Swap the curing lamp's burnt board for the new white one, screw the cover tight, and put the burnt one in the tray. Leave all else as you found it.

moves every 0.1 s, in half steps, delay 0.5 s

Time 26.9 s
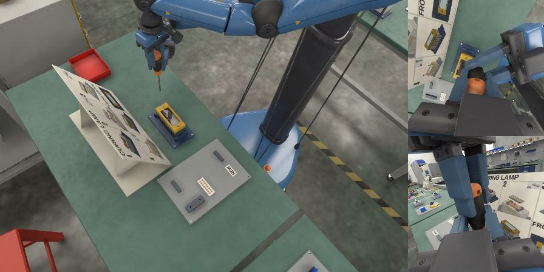C561 R466688413492499400400500508033e548668477 L466683416500600500563500577031e545628406

hold
hold
hold
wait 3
R500498500
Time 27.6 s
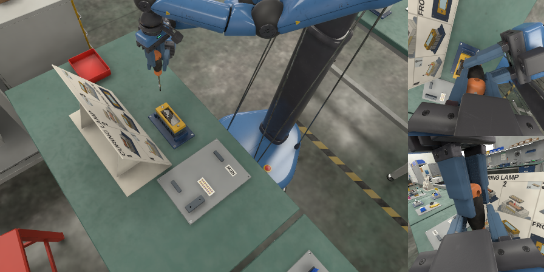C561 R466688413492499400400500508054e548668477 L466683417500600500563500577031e545628406

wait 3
R502500508500500500503
R503500518500500500508
R506498530
R506498538500500500507
R506500542
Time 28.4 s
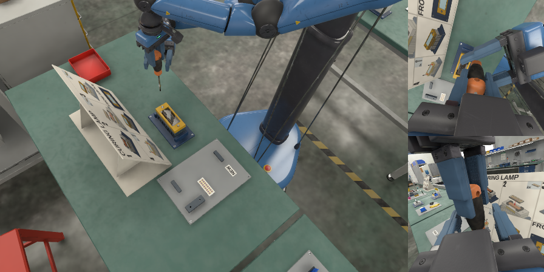C561 R466688413492499400400500508060e548668477 L466683417500600500563500577031e545628406

R506500542
R504500532
R501500520
R501500510
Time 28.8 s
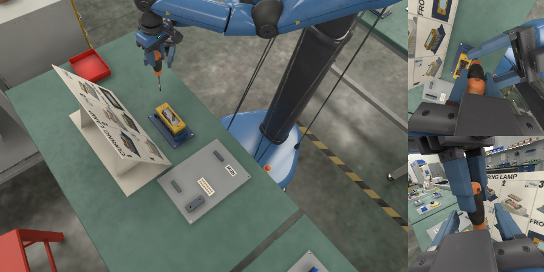C561 R467687419492499400400500508073e549668477 L466683417500600500563500577031e545628406

R500500502500500500503
hold
hold
hold
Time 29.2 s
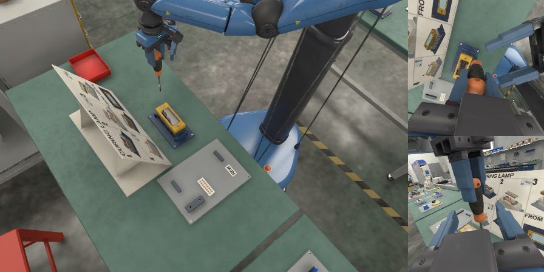C561 R468688426492499400400500508073e549668477 L466683417500600500563500577031e545628406

hold
hold
R500504498504496502500 L500500498
R498510496510492503503 L502500496
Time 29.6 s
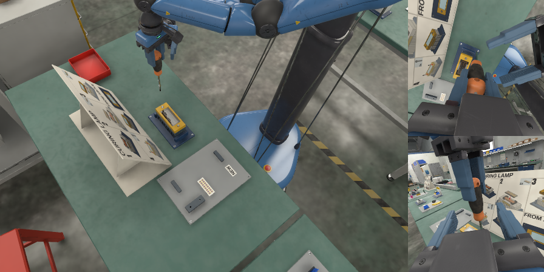C561 R467688427492499400400500508076e549668477 L466683417500600500563500577031e545628406

R494516494516488505500 L502500492
R492522494520484507504 L499500490
R494526492524482507500 L499500488
R491528490526480507500 L501500488
R490530493527480509500 L503500488
R490530495527480509504 L503500486
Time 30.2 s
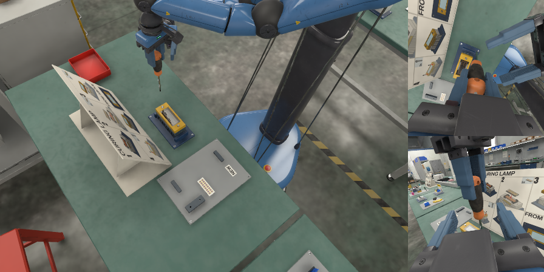C561 R467689426496504400400498504076e546668478 L466683416500600500563500577031e546628405

R492528494527480509500 L503502486
R492528494527480509500 L503502488
R492530494527482509500 L501500488
R492528494525482509504 L501498486
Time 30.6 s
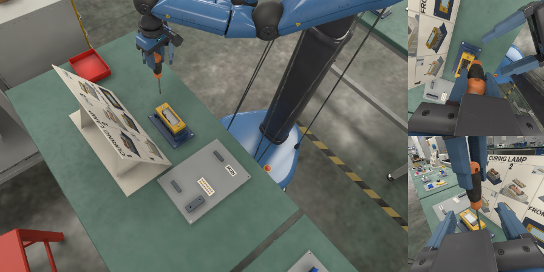C561 R465695424510522403401493489080e537667478 L466684413500600500563500577031e546629404

R490528495527480509500 L503498488
R490530495527480509500 L503500488
R490530497527480509500 L503502488
R490528497527480509504 L503502488
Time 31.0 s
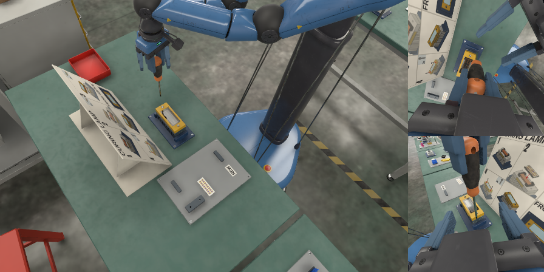C561 R463702423522542412404491472084e529666476 L467684410500600500563500577031e546630402

R488526497527482509500 L503502486
R488526497525482509500 L503500486
R488524497525482509500 L503500488
R490524497523484509500 L503500490
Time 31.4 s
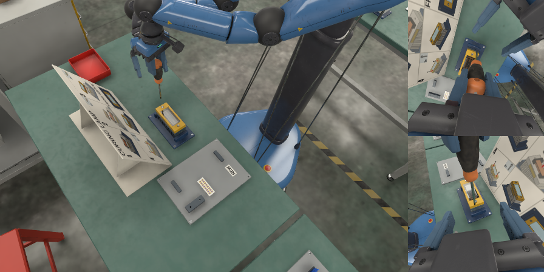C561 R461709422531559426410492456088e521663474 L467684408500600500563500577031e547631401

R492518498518486507500 L504502492
R494512498512490503500 L502502494
R498506500506496502500
R500500500
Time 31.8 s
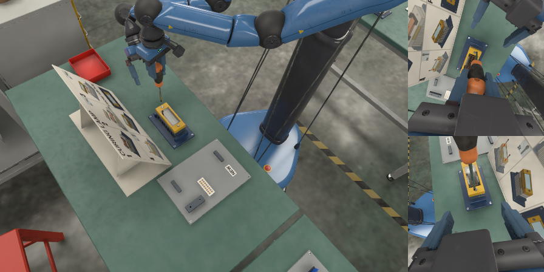C561 R458715421536574444418496442092e514660469 L468685405500600500563500577031e548632400

hold
hold
hold
hold
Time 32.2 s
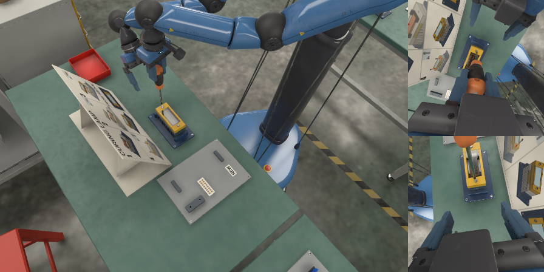C561 R456719420538582457424501435092e510659467 L468685403500600500563500577031e548632399

L502504498
L502510498
L502508498
hold
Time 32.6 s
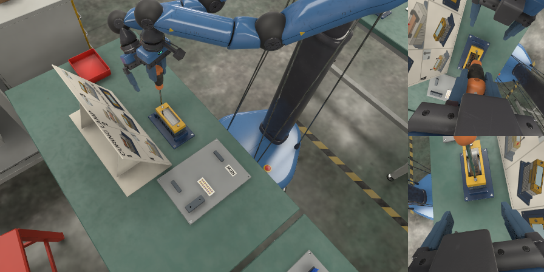C561 R456719420538582457424501435092e511659467 L468685403500600500563500577031e548632399

L502500500
hold
hold
hold
L500496500
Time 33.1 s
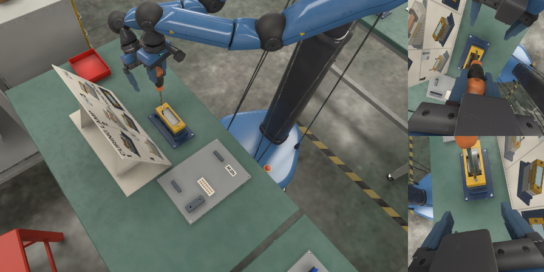C561 R456719420538582457424501435092e511659467 L468687403500600500563500577031e548633399

hold
hold
hold
hold
hold
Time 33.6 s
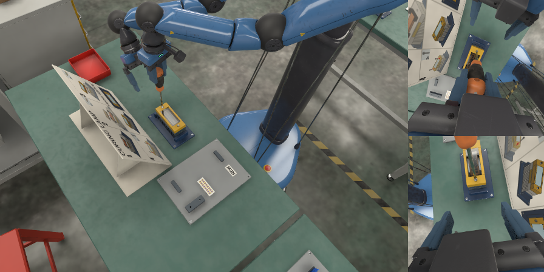C561 R456719420538582457424501435092e511659467 L468687403500600500563500577031e548633399

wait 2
L502498500
hold
L502498500
L502496502
hold
L500498500
hold
L500498500500500502500
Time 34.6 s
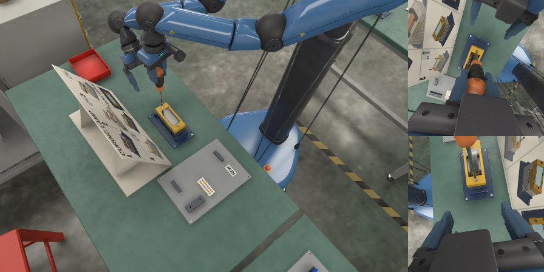C561 R456719420538582457424501435092e511659467 L469687402500600500563500577031e548633399

hold
hold
hold
hold
hold
